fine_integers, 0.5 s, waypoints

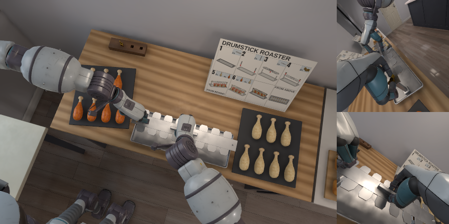R 573 -291 178, 4 -3 -100, 99 13 4, 6, tips 21 45 152, 33 71 154, 10 71 154. L 545 -78 163, 1 0 -100, -4 100 0, 7, tips 24 -39 133, 26 -78 135, 9 -54 93. Base. Camera 345 -316 1216, 26 11 -96, 40 -92 0
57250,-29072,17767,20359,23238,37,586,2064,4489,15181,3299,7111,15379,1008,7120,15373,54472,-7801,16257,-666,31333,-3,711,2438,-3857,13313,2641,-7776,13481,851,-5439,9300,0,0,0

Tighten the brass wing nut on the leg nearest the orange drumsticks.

57308,-29167,16285,20374,23240,-23,0,2372,6775,14339,3121,6005,14974,807,5836,14768,54583,-7926,16051,8835,30195,54,696,2435,-3883,13337,2638,-7786,13483,871,-5442,9355,5,-4,0
